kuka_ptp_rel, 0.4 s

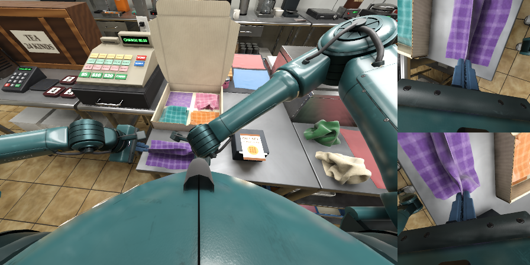R joints 101 9 -120 123 -119 74 37, 360 -17 63, 41 -3 -91, 91 -9 41, 2. L joints 70 73 -93 137 -128 58 -25, 366 205 67, 38 -24 -89, -91 9 -41, 2. Torso joints 438. Base. Head 0 52. Camera 104 0 498, 62 0 -79, 0 -100 0

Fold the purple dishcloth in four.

R: PTP_REL {A1 -1.47, A2 -1.49, A3 -1.55, A4 2.22, A5 -4.88, A6 1.97, A7 4.87}
R: GRIP(0.0)
L: PTP_REL {A1 -3.15, A2 1.59, A3 -1.36, A4 2.42, A5 -7.86, A6 -1.84, A7 3.42}
L: GRIP(0.0)
